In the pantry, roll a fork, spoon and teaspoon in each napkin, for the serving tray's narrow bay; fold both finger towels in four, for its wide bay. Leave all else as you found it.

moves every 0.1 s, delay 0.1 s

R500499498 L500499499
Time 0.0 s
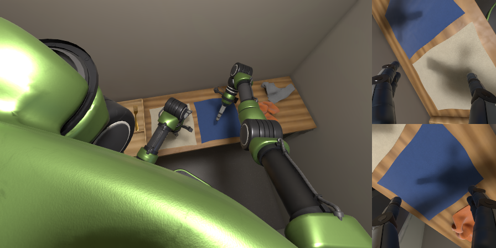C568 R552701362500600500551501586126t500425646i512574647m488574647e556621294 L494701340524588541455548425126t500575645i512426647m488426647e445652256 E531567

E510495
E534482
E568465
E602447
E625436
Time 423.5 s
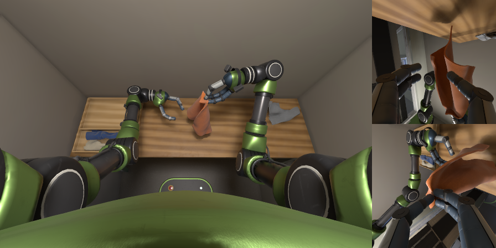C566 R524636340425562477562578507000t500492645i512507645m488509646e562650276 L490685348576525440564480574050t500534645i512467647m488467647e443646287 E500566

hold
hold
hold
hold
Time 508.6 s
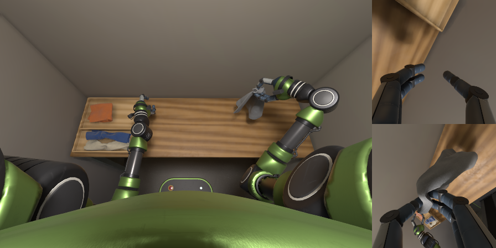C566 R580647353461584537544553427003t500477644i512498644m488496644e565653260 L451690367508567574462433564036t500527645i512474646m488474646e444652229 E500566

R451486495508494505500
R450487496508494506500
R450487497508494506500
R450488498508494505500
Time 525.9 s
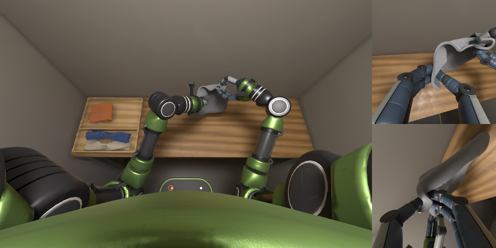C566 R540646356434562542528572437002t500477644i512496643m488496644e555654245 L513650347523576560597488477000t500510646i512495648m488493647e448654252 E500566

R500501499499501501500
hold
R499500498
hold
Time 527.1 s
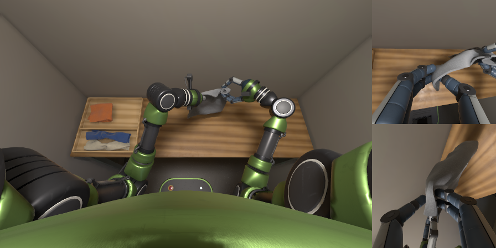C566 R546648355431560540522570432021t500476644i512513645m488514646e556654246 L510647348519582554598487485000t500509646i512495648m488494647e451654258 E500566

R527515492490506510500t500498500i500508500m500507500 L490492507493492498500
R520518491490506511500 L489492507493492499500
R512522491489506511500m500499501 L489491507493492499500t500470482
R507526491489506511500 L490492506493491499500
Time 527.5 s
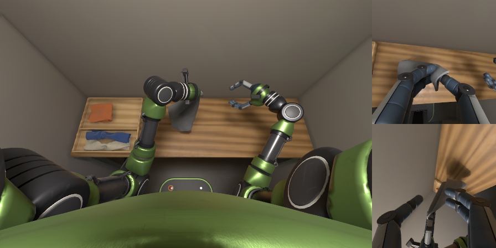C566 R555652353427557539510564424043t500470645i512530646m488530646e555654246 L507645350516586549599484495000t500508646i512495648m488495647e452653262 E500566

R503527491489506511500 L490492507493491498500
R503528491489506510500 L490491507493491498500
R502528491489506510500 L490491507493492498500
R502529492489506510500 L490491507493492498500
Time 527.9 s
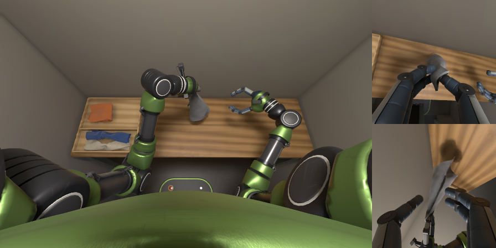C566 R556661351423552537497555417042t500470645i512529646m488529647e554654244 L504643353513589543598482506000t500508646i512495648m488495647e454652267 E500566

R502529492490506511500 L490492507493492498500
R502528492490506511500 L490492507493492498500
R502528491490506511500 L489492507493492499500
R502528491489506510500 L490491506493492499500
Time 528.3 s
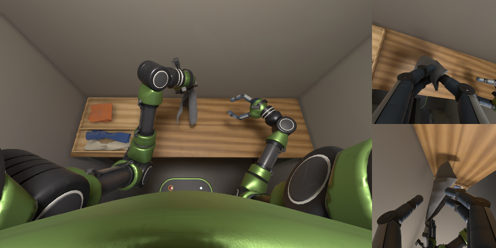C566 R557670349419547536486544411042t500470645i512529646m488529647e552654241 L501640355512592537597481516000t500508646i512495648m488495647e455651272 E500566

R502525492491505509500 L490493505494493499500
R501519493493504507500 L493494504495494499500
R500512495 L495496502m500522488
R500506497497501502500
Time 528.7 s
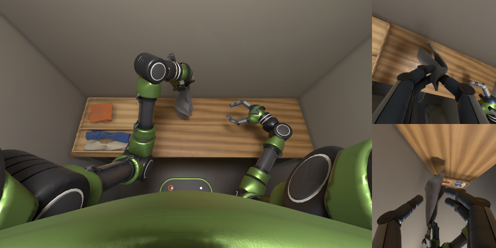C566 R558678346417542536477533408042t500470645i512529646m488529647e551654240 L498638357510594532595481525000t500508646i512495648m488495647e456649276 E500566

hold
hold
R499499499500500500500
R499499499
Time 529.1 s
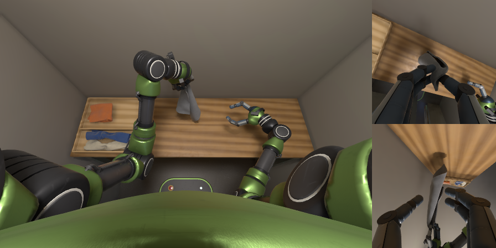C566 R558679346416541536475530408042t500470645i512529646m488529647e551654240 L498638357510595531595482526000t500508646i512495648m488495647e456649278 E500566

hold
hold
hold
hold
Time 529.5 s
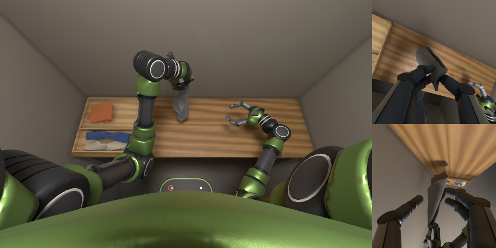C566 R558679346416541536475530408042t500470645i512529646m488529647e551654240 L498638357510595531595482526000t500508646i512495648m488495647e456649278 E500566

hold
hold
hold
hold
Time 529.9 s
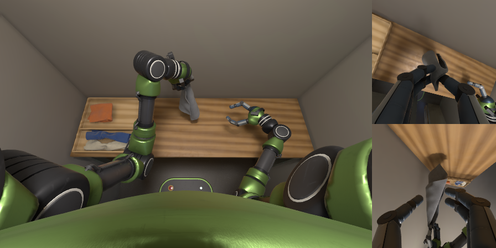C566 R558679346416541536475530408042t500470645i512529646m488529647e551654240 L498638357510595531595482526000t500508646i512495648m488495647e456649278 E500566

hold
hold
hold
hold
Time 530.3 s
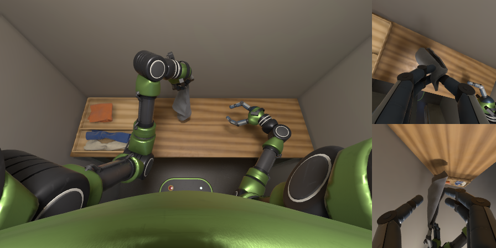C566 R558679346416541536475530408042t500470645i512529646m488529647e551654240 L498638357510595531595482526000t500508646i512495648m488495647e456649278 E500566

hold
hold
hold
hold
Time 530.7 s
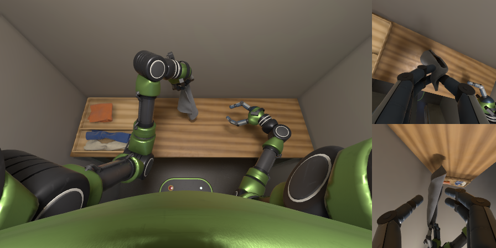C566 R558679346416541536475530408042t500470645i512529646m488529647e551654240 L498638357510595531595482526000t500508646i512495648m488495647e456649278 E500566

hold
hold
hold
hold
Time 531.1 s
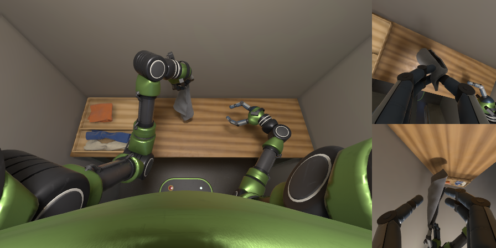C566 R558679346416541536475530408042t500470645i512529646m488529647e551654240 L498638357510595531595482526000t500508646i512495648m488495647e456649278 E500566

hold
hold
hold
hold
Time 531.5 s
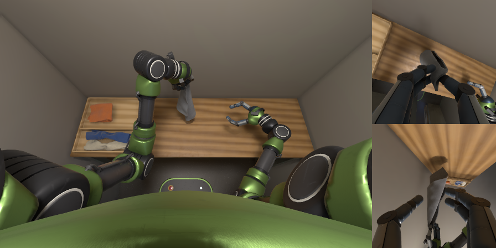C566 R558679346416541536475530408042t500470645i512529646m488529647e551654240 L498638357510595531595482526000t500508646i512495648m488495647e456649278 E500566

hold
hold
hold
hold
